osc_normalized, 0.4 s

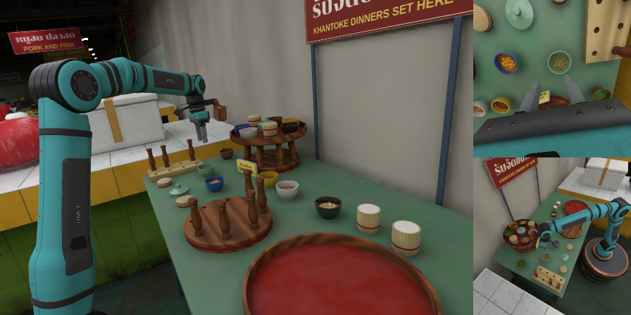R 641 455 177, 0 -1 -100, 1 100 -1, 46. Base. Camera 233 -664 465, 42 85 -31, 87 -48 -13

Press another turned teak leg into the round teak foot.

[0.018, 0.735, -0.034, 0.000, 0.000, 0.000, 0.17, 0.000, 0.000, 0.000]
